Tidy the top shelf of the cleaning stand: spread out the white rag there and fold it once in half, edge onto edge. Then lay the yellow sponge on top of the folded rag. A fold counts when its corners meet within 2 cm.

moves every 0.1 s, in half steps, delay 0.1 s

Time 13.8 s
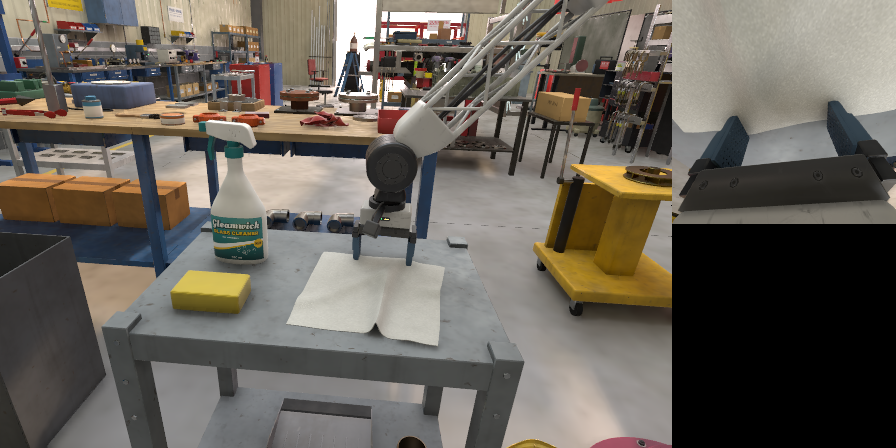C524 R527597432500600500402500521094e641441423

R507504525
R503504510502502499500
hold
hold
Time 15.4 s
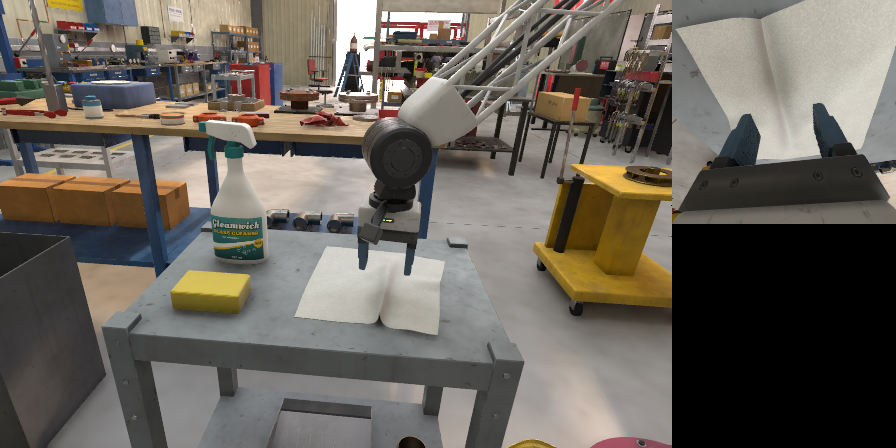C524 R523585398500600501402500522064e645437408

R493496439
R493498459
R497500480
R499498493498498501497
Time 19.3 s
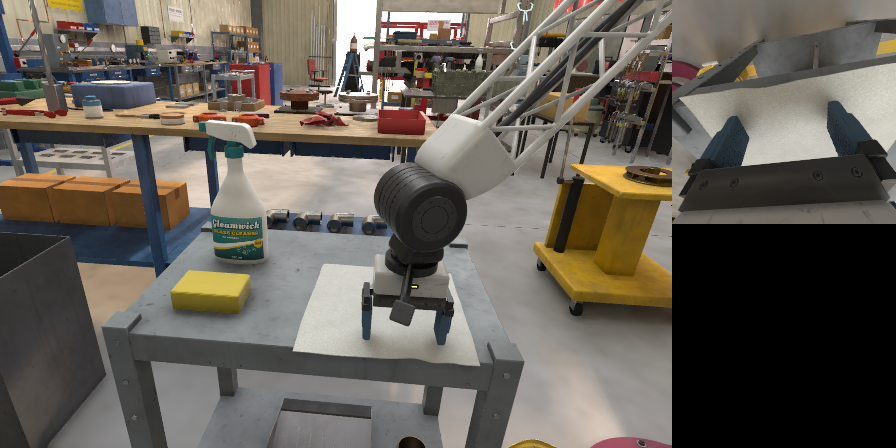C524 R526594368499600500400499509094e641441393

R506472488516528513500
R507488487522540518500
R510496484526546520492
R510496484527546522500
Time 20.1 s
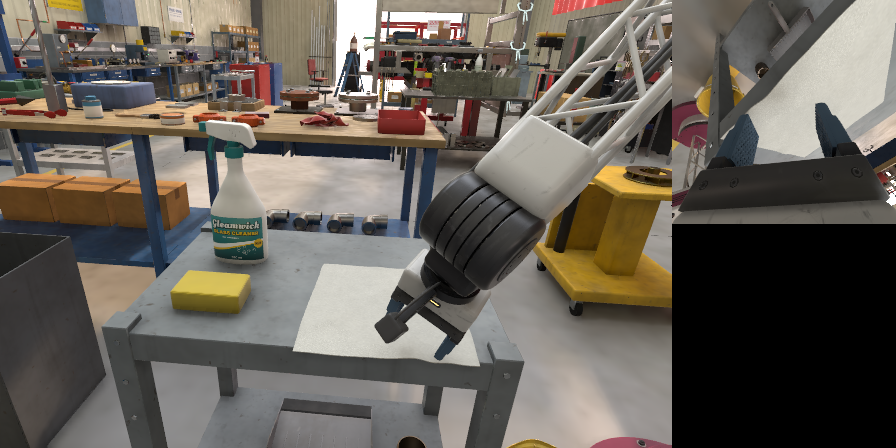C524 R530589362484591539426463556069e650441383

R520498477535560528500
R521500475535562528492
R523498477535564531500
R523496477534560530495
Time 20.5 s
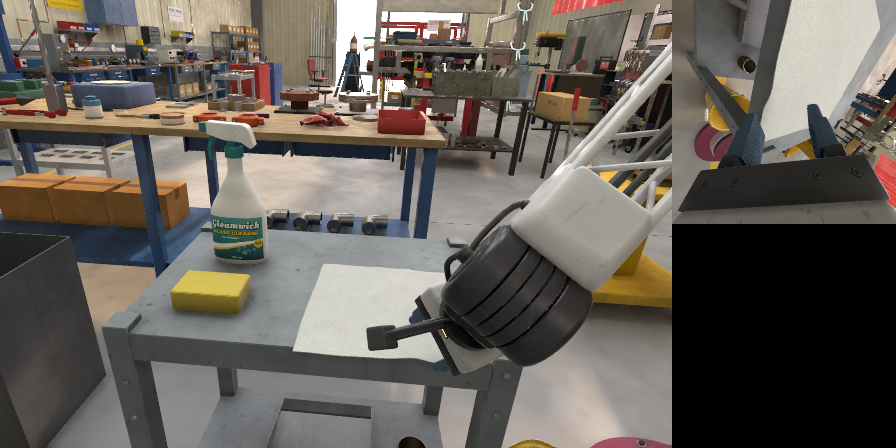C524 R534588357491575566466436568053e649449374

R518498478530552525500
R515498483522542518497
R513500487517530512500
R507498492511518507500
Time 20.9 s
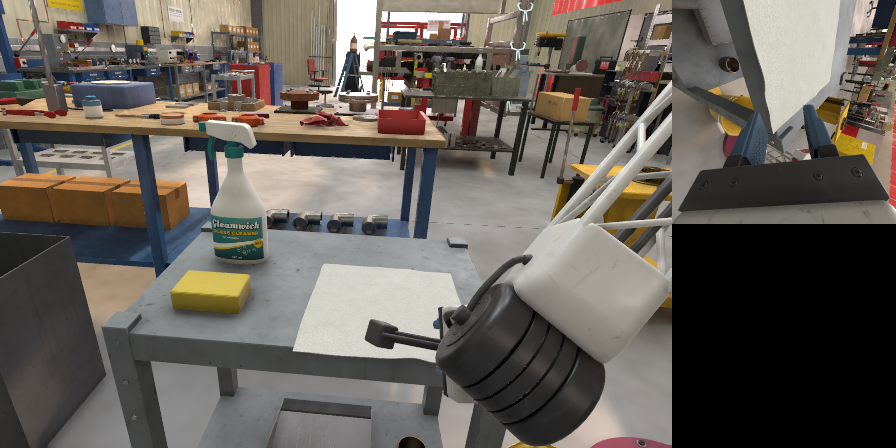C524 R538587353506560580501420560045e644457366

R503500498
hold
hold
hold
R501522504506500501500
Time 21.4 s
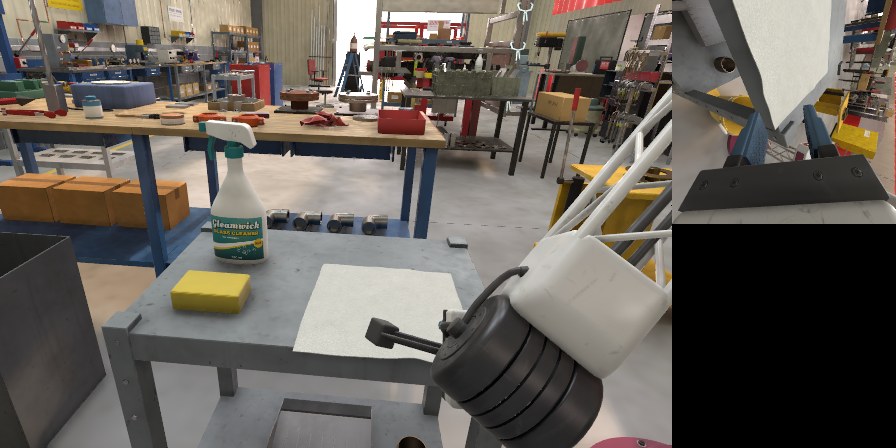C524 R539587352509557581506418557045e642459365

R501542512512500499500
R503550520512500499500
R504536528510500500500
R503520533
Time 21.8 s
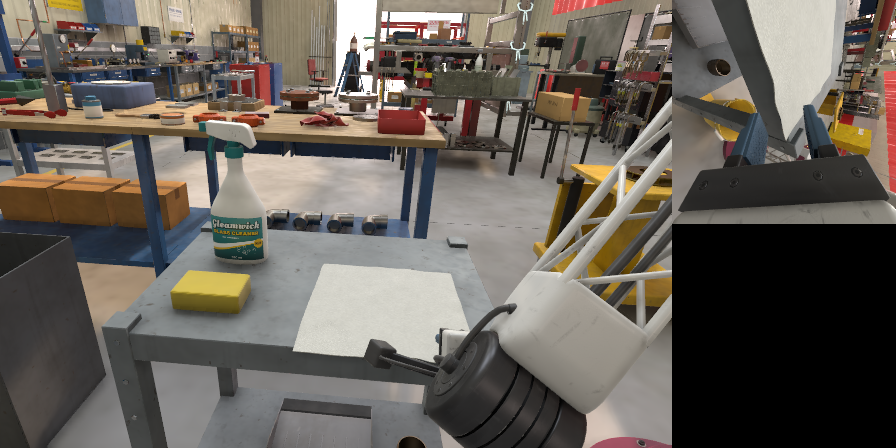C524 R539595355509552585506414551045e639463364

R503504533502500499492
R503488520
R501480504500500500476
R499484496
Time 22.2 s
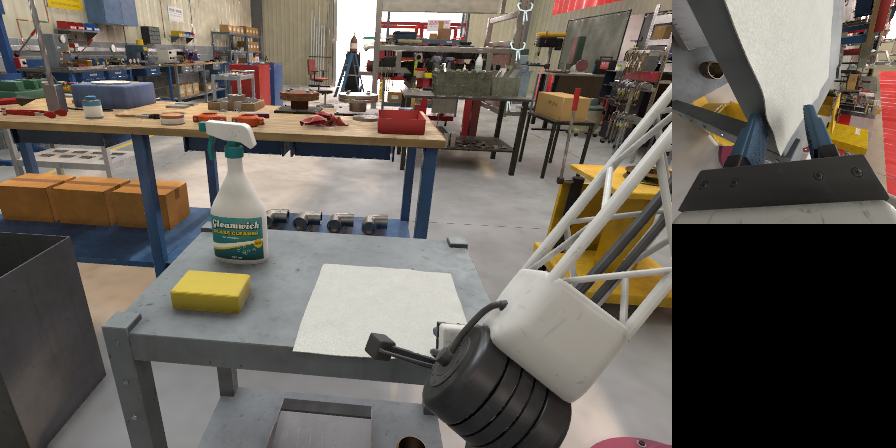C524 R540595360509550586505413550045e638463366

R499496493500500500460
R498506491500500500464
R498510491
R499508493
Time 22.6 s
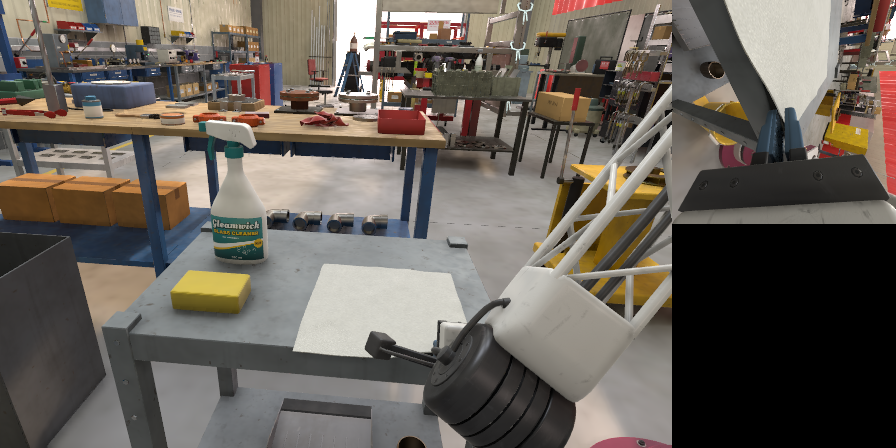C524 R540595359509550586505414550002e639463365

hold
hold
hold
R500482510493500501500
R501464520484500502500
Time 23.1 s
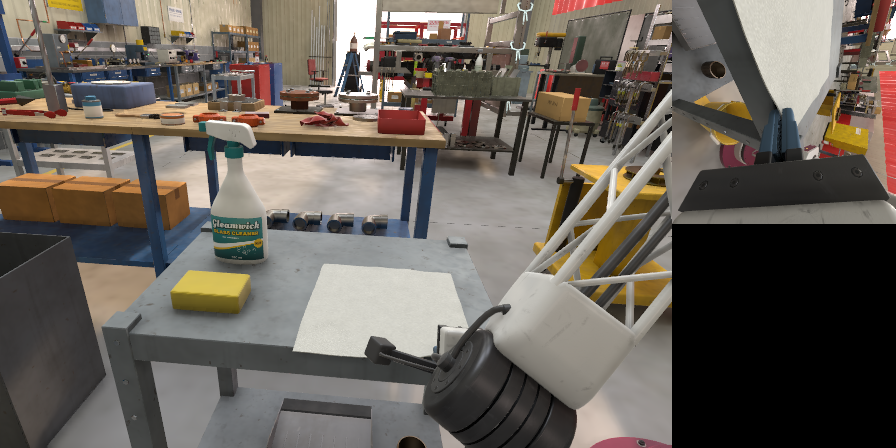C524 R540595358509551586505414550002e638464365

R502456532472500504500
R502462542464500503500
R500468546461500503500
R498474545462500504500
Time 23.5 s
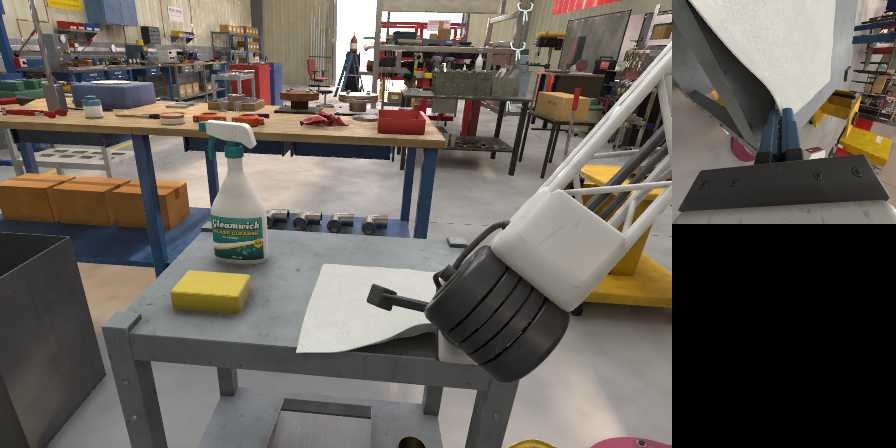C524 R540588365508565576507424565002e646453373

R497480538462500504500
R493482533462500504500
R491486530461500503500
R491488527460500504500
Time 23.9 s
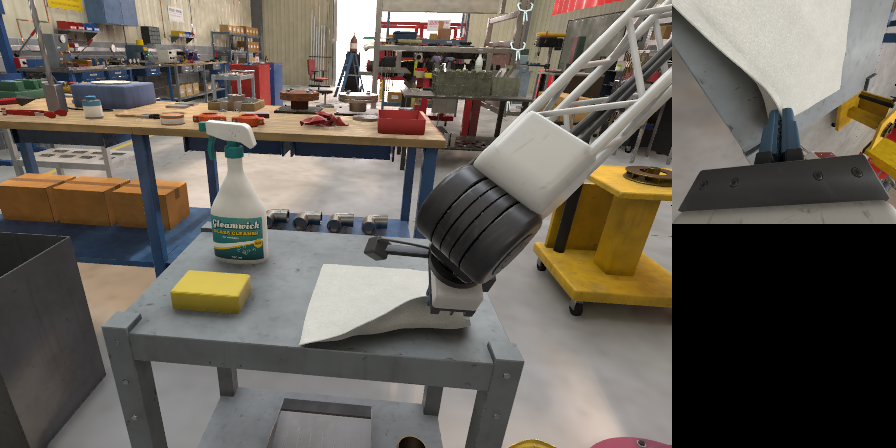C524 R539583374505585552509448585002e653444385

R491488527461500505500
R491490527462500504500
R490490526462500504500
R490490526462500504500
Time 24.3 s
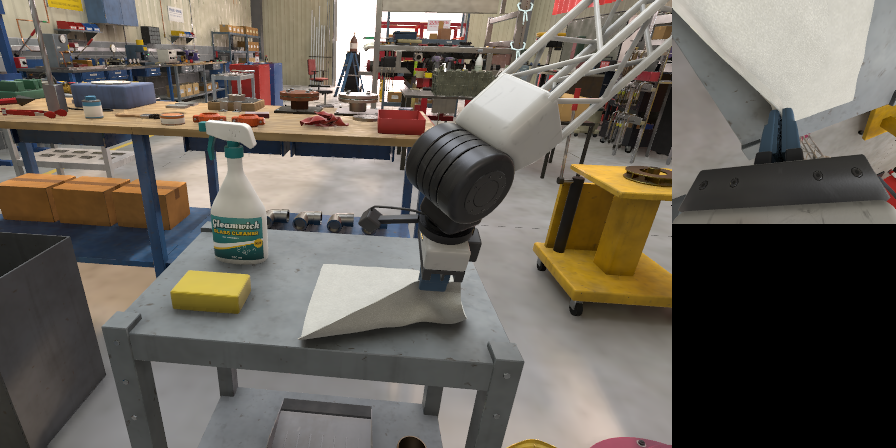C524 R537580380503597526510474596002e657439394

R492490529461500503500
R494490531460500504500
R494494535461500505500
R498496540462500504500
